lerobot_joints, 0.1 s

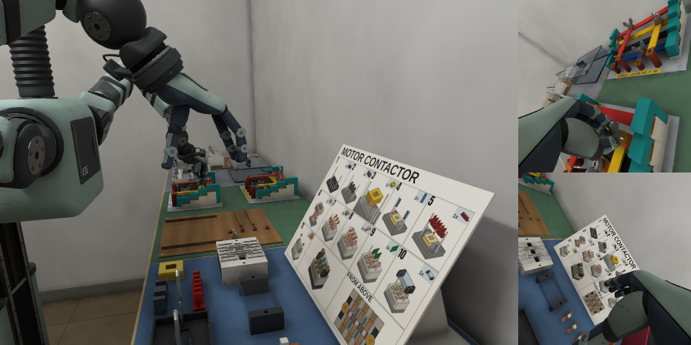R joints 170 74 59 130 84 -22 -49, 369 -294 304, -1 0 -100, 95 30 -1, 81, tips 13 -10 103, 18 89 104, 3 90 105, -11 90 102. L joints 156 50 -1 135 62 28 33, 356 441 81, 4 0 -100, -46 -89 -2, 6, tips 11 -31 104, 19 -50 106, 5 -47 105, -9 -36 46. Torso joints 744. Base. Camera 367 -780 394, 16 96 -23, 98 -17 -4
{"right_j1.pos": 169.7, "right_j2.pos": 74.4, "right_j3.pos": 59.3, "right_j4.pos": 129.7, "right_j5.pos": 83.7, "right_j6.pos": -22.5, "right_j7.pos": -49.3, "right_grip.pos": 100, "right_thumb_x.pos": 12.5, "right_thumb_y.pos": -10.4, "right_thumb_z.pos": 103.3, "right_index_x.pos": 17.8, "right_index_y.pos": 89.0, "right_index_z.pos": 104.3, "right_middle_x.pos": 3.3, "right_middle_y.pos": 89.6, "right_middle_z.pos": 105.3, "right_ring_x.pos": -10.5, "right_ring_y.pos": 89.9, "right_ring_z.pos": 102.2, "left_j1.pos": 155.5, "left_j2.pos": 50.3, "left_j3.pos": -1.1, "left_j4.pos": 135.3, "left_j5.pos": 62.4, "left_j6.pos": 28.0, "left_j7.pos": 33.2, "left_grip.pos": 7, "left_thumb_x.pos": 11.3, "left_thumb_y.pos": -30.6, "left_thumb_z.pos": 104.2, "left_index_x.pos": 19.3, "left_index_y.pos": -50.3, "left_index_z.pos": 105.5, "left_middle_x.pos": 5.0, "left_middle_y.pos": -47.1, "left_middle_z.pos": 105.0, "left_ring_x.pos": -9.0, "left_ring_y.pos": -36.2, "left_ring_z.pos": 46.5, "t1.pos": 743.7, "forward.pos": 0.0, "left.pos": 0.0, "turn_left.pos": 0.0}

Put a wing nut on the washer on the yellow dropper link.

{"right_j1.pos": 169.7, "right_j2.pos": 74.5, "right_j3.pos": 59.2, "right_j4.pos": 129.7, "right_j5.pos": 83.7, "right_j6.pos": -22.4, "right_j7.pos": -49.3, "right_grip.pos": 100, "right_thumb_x.pos": 12.5, "right_thumb_y.pos": -10.3, "right_thumb_z.pos": 103.3, "right_index_x.pos": 17.8, "right_index_y.pos": 89.0, "right_index_z.pos": 104.3, "right_middle_x.pos": 3.3, "right_middle_y.pos": 89.6, "right_middle_z.pos": 105.3, "right_ring_x.pos": -10.6, "right_ring_y.pos": 89.9, "right_ring_z.pos": 102.2, "left_j1.pos": 155.3, "left_j2.pos": 50.8, "left_j3.pos": -1.8, "left_j4.pos": 136.2, "left_j5.pos": 62.2, "left_j6.pos": 31.0, "left_j7.pos": 34.5, "left_grip.pos": 0, "left_thumb_x.pos": 13.6, "left_thumb_y.pos": -43.6, "left_thumb_z.pos": 99.8, "left_index_x.pos": 17.9, "left_index_y.pos": -40.7, "left_index_z.pos": 102.1, "left_middle_x.pos": 4.7, "left_middle_y.pos": -43.5, "left_middle_z.pos": 103.6, "left_ring_x.pos": -9.1, "left_ring_y.pos": -36.3, "left_ring_z.pos": 46.4, "t1.pos": 743.7, "forward.pos": 0.0, "left.pos": 0.0, "turn_left.pos": 0.0}
